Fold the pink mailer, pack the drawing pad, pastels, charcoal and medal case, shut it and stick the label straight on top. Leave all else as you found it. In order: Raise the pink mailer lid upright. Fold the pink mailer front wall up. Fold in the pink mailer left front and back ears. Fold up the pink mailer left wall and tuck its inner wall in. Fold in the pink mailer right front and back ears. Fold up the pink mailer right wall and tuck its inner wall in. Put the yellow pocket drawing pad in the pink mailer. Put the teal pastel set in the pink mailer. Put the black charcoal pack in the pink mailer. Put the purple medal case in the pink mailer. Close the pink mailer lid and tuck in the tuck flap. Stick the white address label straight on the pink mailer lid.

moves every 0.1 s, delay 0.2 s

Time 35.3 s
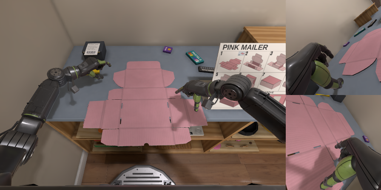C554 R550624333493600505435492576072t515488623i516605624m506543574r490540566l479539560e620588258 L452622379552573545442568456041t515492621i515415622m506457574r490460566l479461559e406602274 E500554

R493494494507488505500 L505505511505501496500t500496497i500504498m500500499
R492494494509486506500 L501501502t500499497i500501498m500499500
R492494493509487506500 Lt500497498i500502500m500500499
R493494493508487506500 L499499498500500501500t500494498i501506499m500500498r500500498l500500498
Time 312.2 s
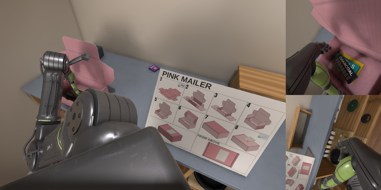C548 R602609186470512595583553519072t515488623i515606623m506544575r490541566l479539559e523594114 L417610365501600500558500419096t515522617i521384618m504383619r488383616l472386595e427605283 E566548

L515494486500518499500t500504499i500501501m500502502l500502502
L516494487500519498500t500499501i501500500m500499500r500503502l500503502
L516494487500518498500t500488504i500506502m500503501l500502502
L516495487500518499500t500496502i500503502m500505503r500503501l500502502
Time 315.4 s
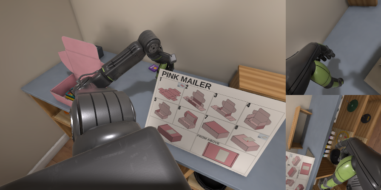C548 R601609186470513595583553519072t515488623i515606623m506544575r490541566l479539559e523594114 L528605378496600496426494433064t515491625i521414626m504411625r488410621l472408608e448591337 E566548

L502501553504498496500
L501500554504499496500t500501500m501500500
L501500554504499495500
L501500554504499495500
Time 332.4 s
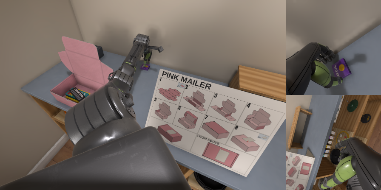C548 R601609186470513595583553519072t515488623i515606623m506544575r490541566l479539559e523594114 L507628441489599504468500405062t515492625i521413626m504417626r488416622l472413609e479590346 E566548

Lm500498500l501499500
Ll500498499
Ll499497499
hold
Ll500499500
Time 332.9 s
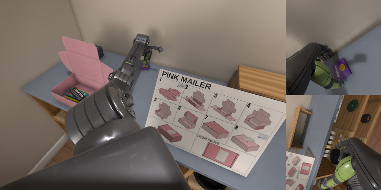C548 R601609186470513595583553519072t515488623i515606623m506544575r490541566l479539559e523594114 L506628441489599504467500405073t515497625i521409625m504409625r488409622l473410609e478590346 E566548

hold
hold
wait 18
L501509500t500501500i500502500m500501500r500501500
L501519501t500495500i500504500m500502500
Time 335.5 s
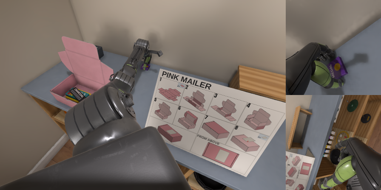C548 R601609186470513595583553519072t515488623i515606623m506544575r490541566l479539559e523594114 L507636442489599504467500405069t515495625i521412625m504410625r488410622l473407608e480591346 E566548

Li500496500
Lt500494500i500505500m500505500r500504500l500505501
Li500505500
Lt500494500i500505500m500505500r500504500l500506501
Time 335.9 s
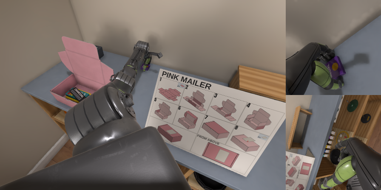C548 R601609186470513595583553519072t515488623i515606623m506544575r490541566l479539559e523594114 L507638442489599504467501405071t515496624i521410625m504410625r488410622l473408608e480592346 E566548

Lt500495500i500505500m500505500r500504500l500505500
Lt500496500i500505500m500505500r500504500l500505500
Lt500496500i500505500m500505500r500505500l499504500
Lt500496500i500505500m500505500r500505500l499504500
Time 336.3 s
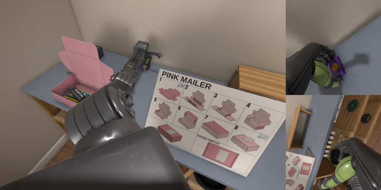C548 R601609186470513595583553519072t515488623i515606623m506544575r490541566l479539559e523594114 L507638442489599504467501405056t515488624i521416625m504417625r488416622l473417609e480592346 E566548

Lt500501500i500505500m500499500r500505500l500504500
Li500505500m500499500r500505500l500505500
Lt500494500i500502500m500502500r500501499l500502500
Lt501480498i500507499m500506499r500502499
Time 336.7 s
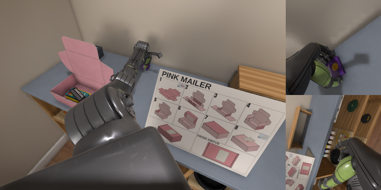C548 R601609186470513595583553519072t515488623i515606623m506544575r490541566l479539559e523594114 L507638442489599505467501405054t515488624i521420625m504419625r488421622l472422609e480592346 E566548

Lt502469494i500513498m500509498r500503499
Lt502468492i500516497m500509498
Lt502468492i500518497m500511498l500501500
Lt501469492r500504500
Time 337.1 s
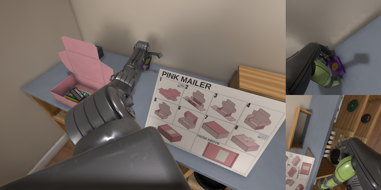C548 R601609186470513595583553519072t515488623i515606623m506544575r490541566l479539559e523594114 L507638442489599504467501405049t516485624i521420625m504420625r487421621l472423609e480592346 E566548

hold
Ll500501500
hold
hold
hold
hold
hold
hold
Lt500469492r501505499
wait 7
Lt499469492
hold
hold
hold
hold
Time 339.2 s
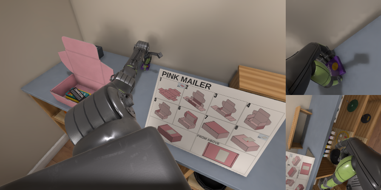C548 R601609186470513595583553519072t515488623i515606623m506544575r490541566l479539559e523594114 L507638442489599504467501405049t515485624i521420625m504420625r488421622l472425609e480592346 E566548

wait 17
Lt498469492m501511497r500504500
hold
L500495499
L501489498
L510482493499503499500
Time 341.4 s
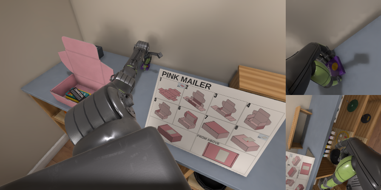C548 R601609186470513595583553519072t515488623i515606623m506544575r490541566l479539559e523594114 L507638442489599504467500405049t514485624i521421625m504420625r488420622l472425609e480592346 E566548

L520480485499506497500t502469492
L530483476498509495500
L536489469497511493500
L531492462497514494500
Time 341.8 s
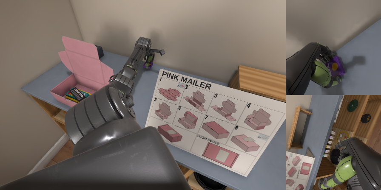C548 R601609186470513595583553519072t515488623i515606623m506544575r490541566l479539559e523594114 L513631437492600504462500408049t513485624i521421625m504420625r488420622l472425609e479593345 E566548

L520492456498517495500
L507492453499518497500e482521480
L497492452499519498500
L491492451499519499500
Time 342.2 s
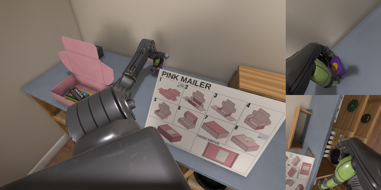C548 R601609186470513594583553519072t515488623i515606623m506544575r490541566l479539559e522594114 L524627420501600502442502419049t514485624i521421625m504420625r488420622l472425609e476601339 E566548

L489493452499519500500
L488494452499519500500t503468492
L487493452500519500500
L487493452500519500500
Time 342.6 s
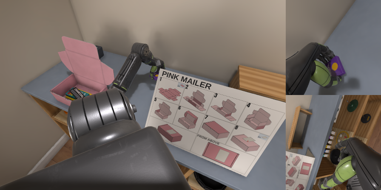C548 R601609186470513595583553519072t515488623i515606623m506544575r490541566l479539559e523594114 L520624398502600501421502438049t514485624i521421625m504420625r488420622l472425609e466608329 E566548

L486493451499518500500
L480492453499514500500
L473490457500510501500
L466488463500504501500e481505471
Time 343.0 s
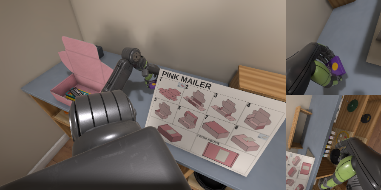C548 R601609186470513595583553519072t515488623i515606623m506544575r490541566l479539559e523594114 L514621377503600502408503462049t515485624i521421625m504420625r488421622l472425609e456612319 E566548

L461487470500498501500e476500470
L457487474500494501500e468493469
L454487476500491501500e464489465
L455487478500490501500e466486464
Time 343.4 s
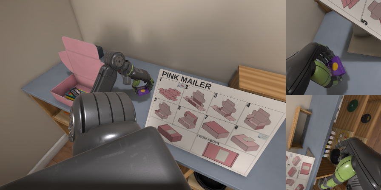C548 R601609186470512595583553519072t515488623i515606623m506544575r490541566l479539559e523594114 L498616361502600503407503464049t515485624i521421625m504420625r488421622l472425609e446614306 E566548

L455486480501490502500
L452488483501488502500e479488462
L451490488501486502500e478483461
L452493497501484502500
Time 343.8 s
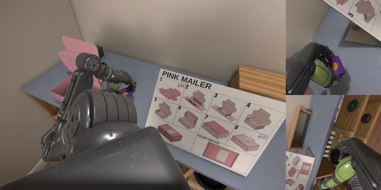C548 R602609186470512595583553519072t515488623i515606623m506544575r490541566l479539559e523594114 L478610352500600505413502451049t515485624i521421625m504420625r488421622l472425609e433609290 E566548

L454496505501482502500
L457499511501481503500
L461501515501482503500e502502497
L463503517501482502500e504504502
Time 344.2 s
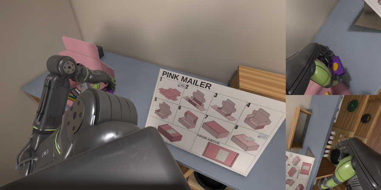C548 R602609186470512595583553519072t515488623i515606623m506544575r490541566l479539559e523594114 L456608351496600506429501430049t515485624i521421625m504420625r488421622l472425609e427604276 E566548

L465506518501482502500e502502502
L472517517501484503500
L481527515501488502500
L491521509500494501500
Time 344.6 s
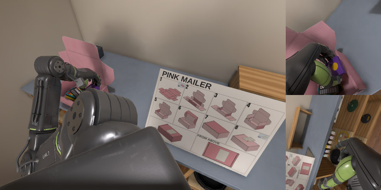C548 R602609186470512595583553519072t515488623i515606623m506544575r490541566l479539559e523594114 L440610358491599506450501413049t515485624i521421625m504420625r488421622l472425609e427604276 E566548

L498508503500498501500t503468492i499518497r501505499
L501500501
hold
hold
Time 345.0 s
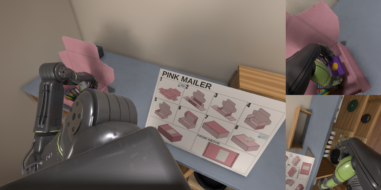C548 R602609186470513595583553519072t515488623i515606623m506544575r490541566l479539559e523594114 L435617361489599505458500409049t516485624i520421625m504421625r488421622l472425609e430607274 E566548

hold
hold
L501500501
hold
L501499501
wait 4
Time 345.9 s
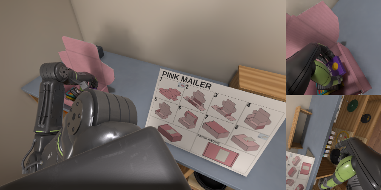C548 R602609186470512595583553519072t515488623i515606623m506544575r490541566l479539559e523594114 L436617361489599505458500409049t516485624i520421625m504421625r488422622l472425609e430607275 E566548

Lt500468492r500504500
hold
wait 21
L502513501
L502526501t499468491i500518497m500511498
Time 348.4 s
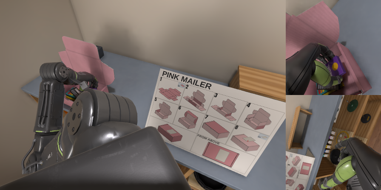C548 R602609186470512595583553519072t515488623i515606623m506544575r490541566l479539559e523594114 L436617361489599505458500409049t516485624i520421625m504421625r488421622l472425609e430607275 E566548

L503530500
L503528501
L502523501
L501517500
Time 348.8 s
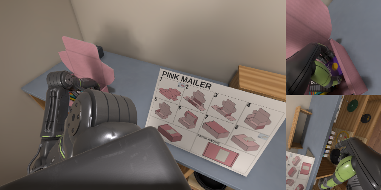C548 R602609186470512595583553519072t515488623i515606623m506544575r490541566l479539559e523594114 L437628361489599505458500409049t514485624i520421625m504420625r488421622l472425609e434610272 E566548

L501514500
L501512500e508505497
L501508500t502468492
hold
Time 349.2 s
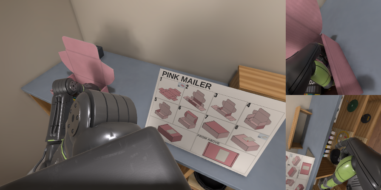C548 R602609186470512595583553519072t515488623i515606623m506544575r490541566l479539559e523594114 L437636361489599505458500409049t514485624i520421625m504420626r488421622l472425609e437612269 E566548

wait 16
Lt502472494i500515498m500509498
Lt501488498i500506499m500504499r500502500
Lt500501500i500499500m500499500r500499500l500499500
Lt499503500i500497500m500497500r500497500l500497500
Lt500504500i500496500m500495500r500495500l500495500
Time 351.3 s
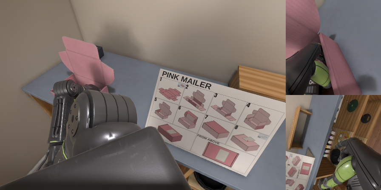C548 R602609186470512595583553519072t515488623i515606623m506544575r490541566l479539559e523594114 L437637361489599506458501409050t515486624i521420625m504420625r488421622l472425609e439613269 E566548

Lt500511500i500489500m500489500r500489500l500486499
Lt501511500i500488500m500494500r500493500
Lt501509500i500489500
L501499501i501494500l500498500
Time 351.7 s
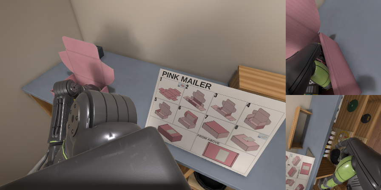C548 R602609186470512595583553519072t515488623i515606623m506544575r490541566l479539559e523594114 L437637361489599505458500409067t514494624i520412625m504411626r488412622l472413609e439613269 E566548

L501490501t500499500i501500500
L501479500t500487501i500508501m500503500
L500474500t501474499i499514500m500506499
L499474500t502468496i499517500m500508499
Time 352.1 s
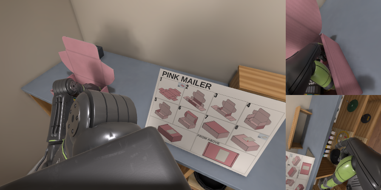C548 R602609186470512595583553519072t515488623i515606623m506544575r490541566l479539559e523594114 L437634361489599505458500409075t515498624i521406625m504411625r488411622l472409609e438613269 E566548

L495468500t500508499i500498499m500497500
L490459501500502499500t499515501i501498500m500500501r500505500l500503501
L477464508499506498500t499522501i501491500m500493501r500499500l500499500e476479521
L463476516497510497500t500507500i500498500m500499500r500501500l500501500e476476527
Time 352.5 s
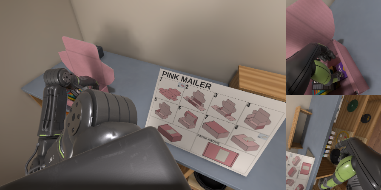C548 R602609186470512595583553519072t515488623i515606623m506544575r490541566l479539559e523594114 L435621361489599506457500410051t516481624i521417626m504415625r488411622l472409609e432609272 E566548

L456486520497512496500t500507500i500494500m500495500r500495499l500497499
L454490522497513496500
L454492522497513496500t500504500i500496500m500496500r500496500l500494498
L456493521497512497500l500497499
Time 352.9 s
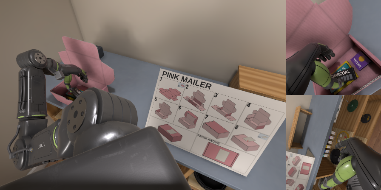C548 R602609186470512595583553519072t515488623i515606623m506544575r490541566l479539559e523594114 L419611367495600503444500417070t515496625i521410626m504411626r488410622l473410609e422598283 E566548

L470495514498508498500
L489497506
hold
hold
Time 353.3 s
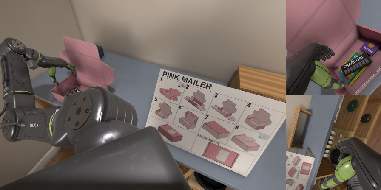C548 R602609186470513595583553519072t515488623i515606623m506544575r490541566l479539559e524594114 L403608374501600500432501427075t515498625i521408626m504408626r487407622l473406607e416584297 E566548

L501500499
hold
L500500499
hold
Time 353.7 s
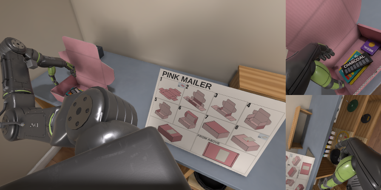C548 R602609186470513595583553519072t515488623i515606623m506544575r490541566l479539559e524594114 L403608374500600500432500427075t515498625i521408626m504408626r487407622l473406607e415584297 E566548

L501500499
hold
hold
hold
hold
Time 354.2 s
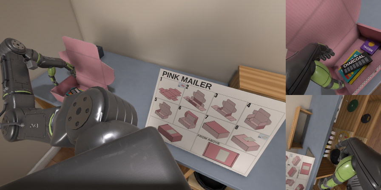C548 R602609186470513595583553519072t515488623i515606623m506544575r490541566l479539559e524594114 L403609374500600500432500427075t515498625i521408626m504408626r487407622l473406607e416584297 E566548

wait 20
L502499500
L503499500
L504499500 B499501502
L506499500500501500500 B498503503
L508499501 B497504504
L510499502500501500500 B496504504
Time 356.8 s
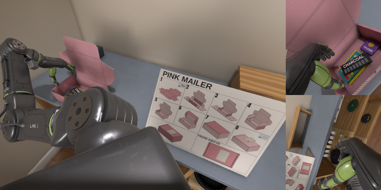C548 R602609186470512595583553519072t515488623i515606623m506544575r490541566l479539559e523594114 L404609374500600500432500427075t515498625i521408626m504408626r487407622l473406607e416585297 E566548

L512499501500501500500 B496504505
L514499500500501500500 B496505506
L516499501500502500500 B495506507
L518499502500502500500 B494507508
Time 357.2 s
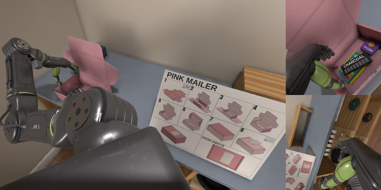C548 R602609186470513595583553519072t515488623i515606623m506544575r490541566l479539559e524594114 L409609374500600500431500428075t515498625i521408626m504408626r487407622l473406607e417586297 E566548

L519499501500502500500 B493507509
L520500501 B493508510
L522500501500502500500 B492509510
L524499501500502500500 B492509511
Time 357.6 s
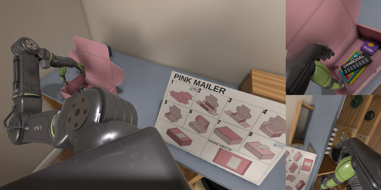C548 R602609186470513594583553519072t515488623i515606623m506544575r490541566l479539559e524594114 L416609375500600500429500430075t515498625i521408626m504408626r487407622l473406607e418588296 E566548

L524499500500502500500 B491510511
L526499500500503500500 B491510512
L527500500500503499500 B491510512
L528499500500503499500 B490511513
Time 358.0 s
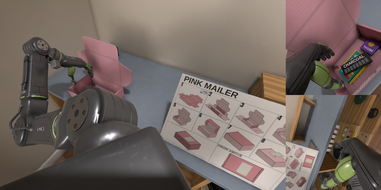C548 R602609186470512595583553519072t515488623i515606623m506544575r490541566l479539559e524594114 L426608375499600500426500432075t515498625i521408626m504408626r487407622l473406607e420591296 E566548

L529499499500503500500 B490512514
L529499500500503500500 B490512514
L530500499500502500500 B489512514
L531499499500502500500e507508504 B489512514
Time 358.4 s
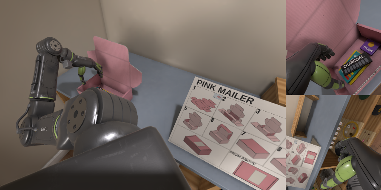C548 R602609186470513595583553519072t515488623i515606623m506544575r490541566l479539559e524594113 L439609375500600500423500436075t515498625i521408626m504408626r487407622l473406607e422594297 E566548

L531499498500503500500 B489512515
L531499498500503500500 B489513515
L531499497500503500500 B489513515
L531500497500503499500 B489512515
